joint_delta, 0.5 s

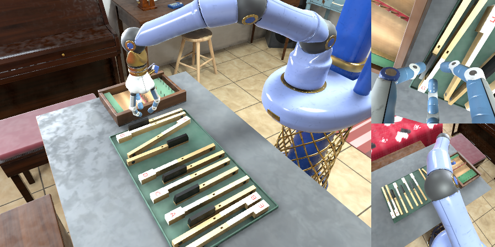R joints 0 60 -40 67 38 66 -130, 612 -204 88, 0 0 -100, 1 100 0, 29, tips 0 -23 146, 20 11 147, -20 11 147. Torso joints 543. Base. Camera 878 526 675, -39 -65 -65, -86 52 0

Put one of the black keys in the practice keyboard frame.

R493515491511521481483501t500500500i500500500m499500500
